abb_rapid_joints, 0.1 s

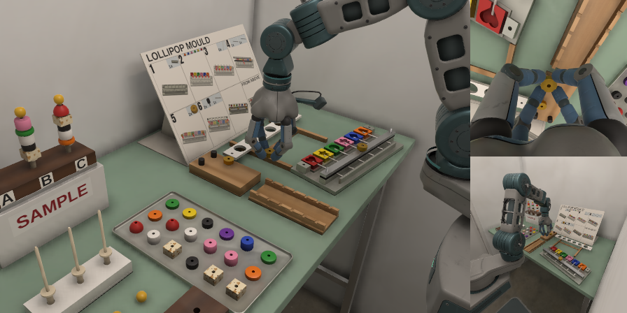R joints 22 -37 19 104 0 57 -54, 579 38 946, 0 0 -100, 36 93 0, 22, tips 0 -20 157, 21 0 157, 0 21 157, -20 0 157. Torso joints 585. Base. Camera 143 758 1434, 51 -68 -52, -79 -62 4
MoveAbsJ [21.6,-36.6,18.8,104.3,-0.2,57.0,-53.7], vmax, fine, tool0;
g_MoveTo 21.8;
Set_thumb [0.0,-20.0,156.5];
Set_index [20.5,0.0,157.0];
Set_middle [0.0,20.8,157.0];
Set_ring [-20.2,0.0,157.0];
Set_torso [585.5];
Set_base [0.0,0.0,0.0];

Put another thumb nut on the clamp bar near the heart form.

MoveAbsJ [24.1,-38.9,16.3,107.3,-0.1,56.5,-63.4], vmax, fine, tool0;
g_MoveTo 7.0;
Set_thumb [0.0,-12.1,152.2];
Set_index [5.5,0.0,149.7];
Set_middle [0.0,5.9,149.7];
Set_ring [-5.3,0.0,149.7];
